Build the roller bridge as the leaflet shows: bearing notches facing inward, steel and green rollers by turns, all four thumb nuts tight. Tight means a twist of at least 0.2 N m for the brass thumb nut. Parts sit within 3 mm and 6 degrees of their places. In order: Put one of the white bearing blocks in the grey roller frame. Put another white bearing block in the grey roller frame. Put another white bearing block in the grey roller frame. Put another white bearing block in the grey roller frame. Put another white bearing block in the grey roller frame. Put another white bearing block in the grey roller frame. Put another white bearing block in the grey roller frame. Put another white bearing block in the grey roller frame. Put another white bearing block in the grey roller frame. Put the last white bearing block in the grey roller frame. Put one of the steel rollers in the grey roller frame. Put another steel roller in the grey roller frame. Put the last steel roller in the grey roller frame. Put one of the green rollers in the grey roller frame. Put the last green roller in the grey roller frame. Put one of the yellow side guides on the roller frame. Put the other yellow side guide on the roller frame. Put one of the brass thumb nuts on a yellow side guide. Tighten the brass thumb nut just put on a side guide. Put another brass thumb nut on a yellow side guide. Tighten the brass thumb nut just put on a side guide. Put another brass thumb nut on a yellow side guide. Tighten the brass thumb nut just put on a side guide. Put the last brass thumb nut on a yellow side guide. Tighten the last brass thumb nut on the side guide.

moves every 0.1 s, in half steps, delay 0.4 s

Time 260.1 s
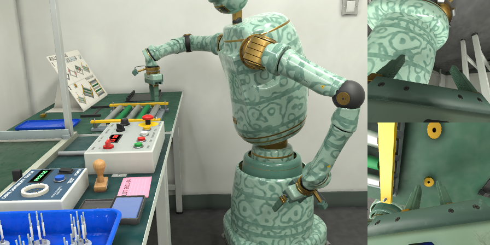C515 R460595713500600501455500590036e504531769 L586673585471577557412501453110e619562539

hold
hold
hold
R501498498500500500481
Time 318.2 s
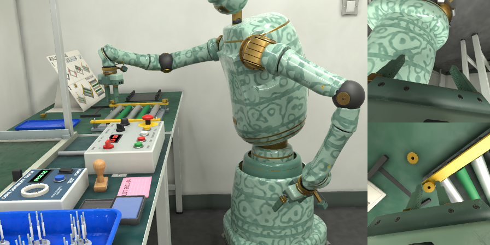C515 R413590691500600500590500456029e475551725 L586673585471577557412501453110e619562539

R501498503500614500500
R502498501500616500500
R503498499500614500500
R503498499500614500500
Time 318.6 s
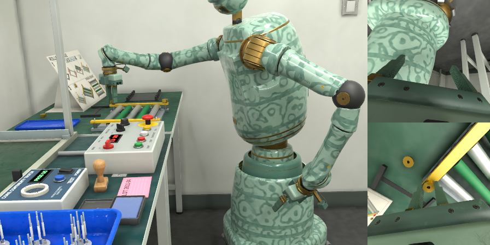C515 R413590691500600500569500427026e475550725 L587673585471577557412501453110e619562539

R503498499500614500500
R502498497500614500500
R502498497500616500500
R502498497500614500500e498476506
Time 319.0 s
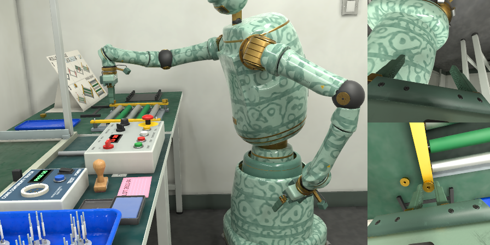C515 R412590691500600500488500401026e475547727 L586673585471577557412501453110e619562539

R500498496500614500500
R500498496498614499500
R499498494497614501500
R499498494499614502500
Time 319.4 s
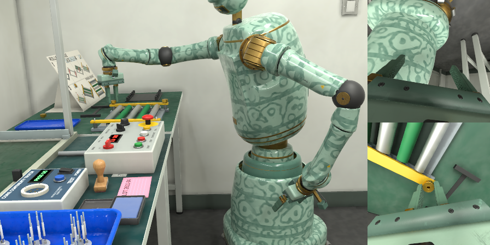C515 R412590693500600501415500447026e475544729 L586673585471577557412501453110e619562539

R497498493499614502500
R497498493499616502500
R496498495499616502500
R498498496499614502500
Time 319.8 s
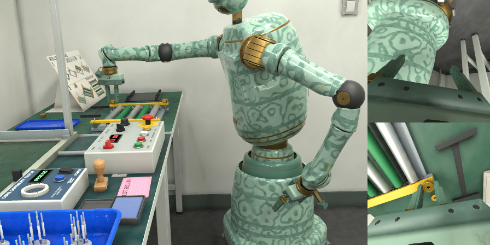C515 R413590693500600500405500531026e475539730 L587673585470577557412501453110e619562539

R497498498499616502500
R497498498499616502500
R497496498501614503500e500474500
R497496498501614503500
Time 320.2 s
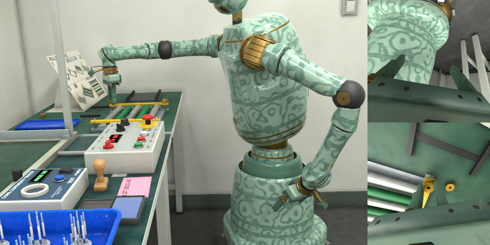C515 R414590693501600501464500593025e475536730 L587673585470577557412501453110e619562539

R497496498501616503500
R497496498499610502500
R496496500499588502500
R497496501501560503500
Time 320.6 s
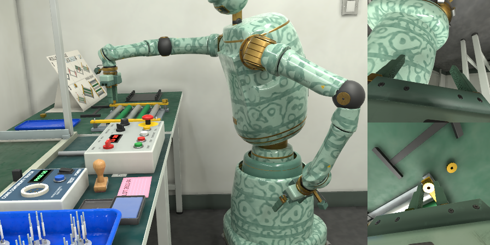C515 R414590692501600500539500592025e474532730 L587673585470577557412501453110e619562539

R497496501501530503500
R497496501500510500500
hold
hold
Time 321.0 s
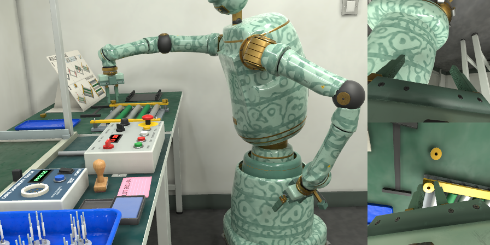C515 R414590691500600500595500532025e474528730 L587673585470577557412501453110e619562539

R497496501499476502515
R497496501499450502507
R500498500500420500500
R501498498502398501500
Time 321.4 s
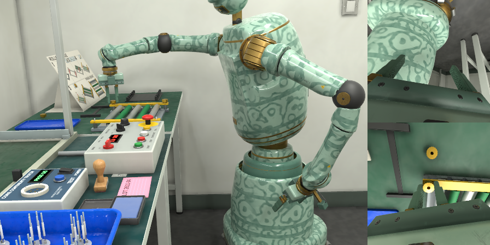C515 R414590691501600500597499523025e474528730 L587673585471577557412501453110e619562539

R500498500500388500500
R502500501500386500500e500512500
R502500501500384500500
R500498500500384500500
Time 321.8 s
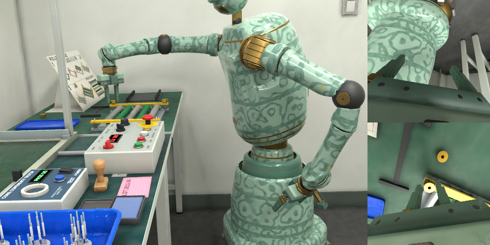C515 R414589691500600500577500564032e474529730 L586673585471577557412501453110e619562539

R500500500500386500500
R500500500502386501500
R503500499502386501500
R501500498500386500500
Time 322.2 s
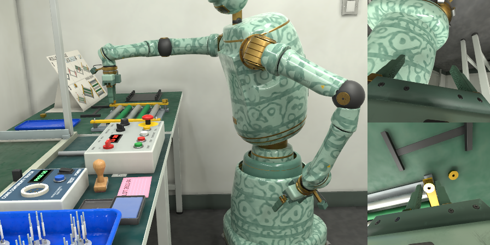C515 R414589692500600500499500600032e475533730 L587673585471577557412501453110e619562539

R500500500500386500500
R500498500500386500500
R502498501500384500500
R502500501500384500500
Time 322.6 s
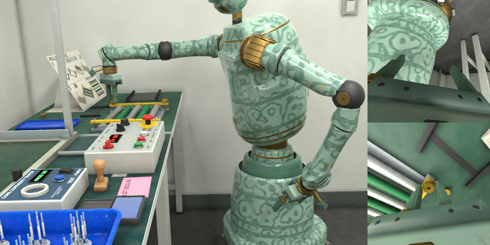C515 R413589692500600500423500563032e475537730 L586673585471577557412501453110e619562539

R500500500502386501500
R501500498502386501500
R500498500500386500500e501510498
R500500500500386500500
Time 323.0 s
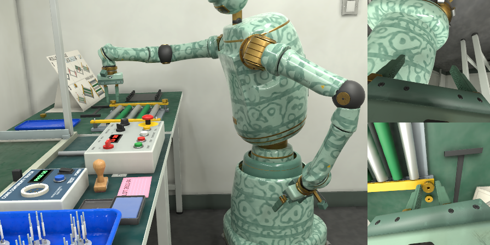C515 R413589692500600500400500491032e475541729 L587673585471577557412501453110e619562539

R500498500500386500500
R501498498500386500500
R502500501500386500500
R502500501500386500500
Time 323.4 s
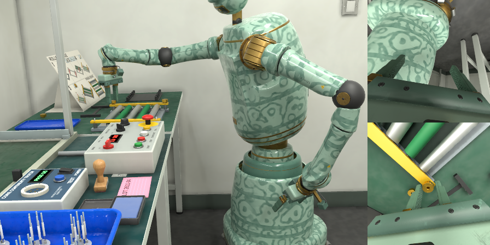C515 R412589691500600500453500412032e475544728 L587673585471577557412501453110e619562539

R500500500500386500500
R500498500500390500500
R500500500500412500500
R500500500500442500486
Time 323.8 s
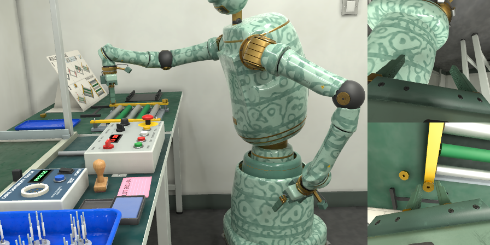C515 R413589691500600500538500407032e475548727 L587673585471577557412501453110e619562539

R502498501500492500500
R501498503500538500500
R501498503500576500500
R501498503502604501500
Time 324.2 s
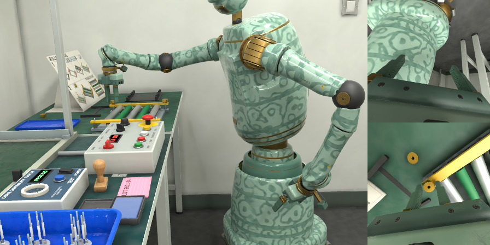C515 R413590691500600500590500457032e475551725 L586673585471577557412501453110e619562539

R502498501502616501500
R502498501500618500500
R502498501500618500500
R503498499500616500500
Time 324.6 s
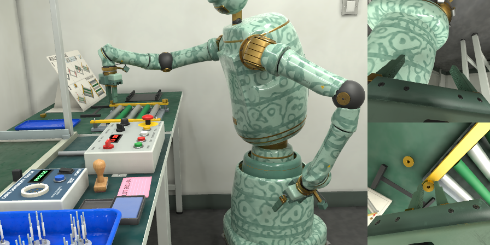C515 R413590691500600500569500428026e475550725 L586673585471577557412501453110e619562539

R503498499500616500500
R502498497500616500500
R502498497500616500500
R502498497498616499500
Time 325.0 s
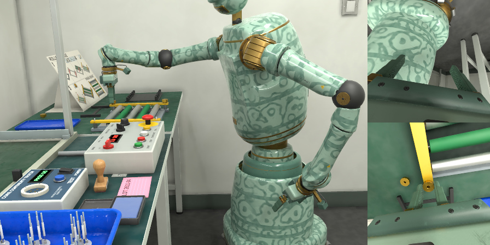C515 R412590691500600500488500401026e475547727 L586673585471577557412501453110e619562539

R500498496497616501500
R500498496499614502500e498476506
R499498494500614500500
R499498494499616502500
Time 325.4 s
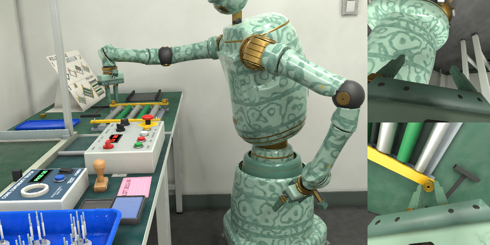C515 R412590693500600501415500447026e475543729 L586673585471577557412501453110e619562539

R497498493499616502500
R498498496499616502500
R498498496499616502500
R497498498499616502500
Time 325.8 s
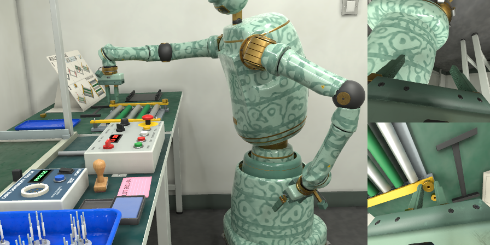C515 R413590693501600501405500531026e475539730 L587673585470577557412501453110e619562539

R495498497499616502500
R497498498501616503500
R497498498501616503500
R496498500499616502500
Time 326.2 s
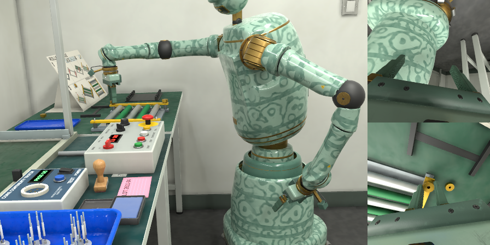C515 R414590693501600501463500593025e475536730 L587673585470577557412501453110e619562539

R496498500501616503500e499474497
R496496500501612503500
R496496500501590503500
R496496500499562502500
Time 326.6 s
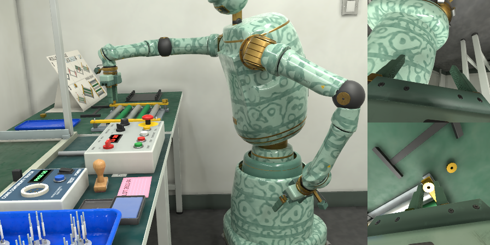C515 R415590692501600500548499588025e474532730 L587673585470577557412501453110e619562539

R497496501499532502500
hold
hold
R497496501501480503515
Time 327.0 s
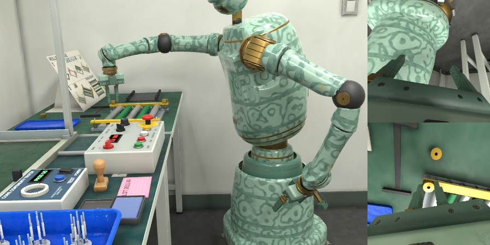C515 R414590691501600500595499532025e474528730 L587673585470577557412501453110e619562539

R497496501501456503507
R498496499500426500500
R500500500500402500500
R500500500500392500500
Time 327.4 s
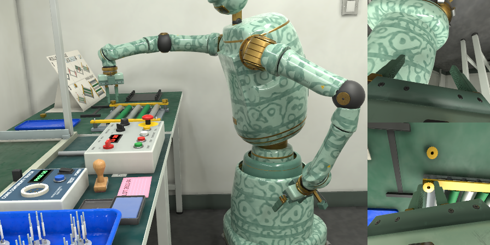C515 R414590691500600500597500526025e474527730 L587673585471577557412501453110e619562539

R502500501500392500500
R500498500500392500500
R500500500500390500500
R503500499500390500500e500510500
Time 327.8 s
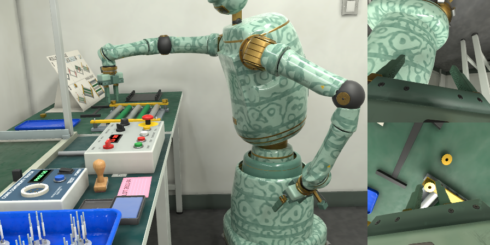C515 R414589692500600500564500577032e474530730 L586673585471577557412501453110e619562539

R502500501500392500500
R500498500500392500500
R500500500500392500500
R500498500500390500500
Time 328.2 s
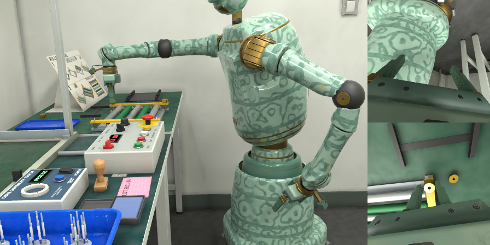C515 R414590692500600500485500599032e474534730 L586673585471577557412501453110e619562539

R500498500502390501500
R501500498502392501500
R503500499500392500500
R502500501500392500500
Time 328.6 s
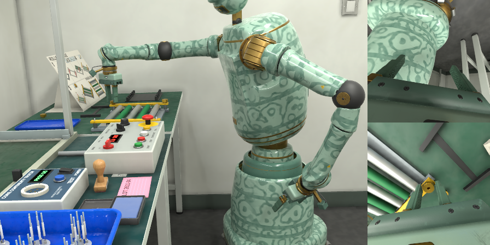C515 R413589693500600500417501556032e475537730 L586673585471577557412501453110e619562539

R500500500500392500500
R500500500500392500500
R500498500500390500500
R502500501500390500500
